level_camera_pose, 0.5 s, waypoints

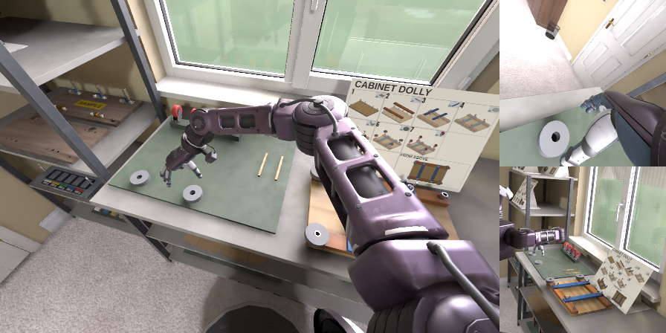R -193 471 361, 0 100 0, -96 0 -27, 76, tips 12 -5 105, 20 84 106, 5 83 105, -9 34 55, -18 33 50. Base. Head -15 49. Camera 558, 0 75 66, 100 0 0
R452618340500600500404500473076t500500500i500500500m500500500r500500500l500500500 B500500500 E500500

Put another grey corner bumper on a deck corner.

R455633339500600500404500473076l501500499 E501500
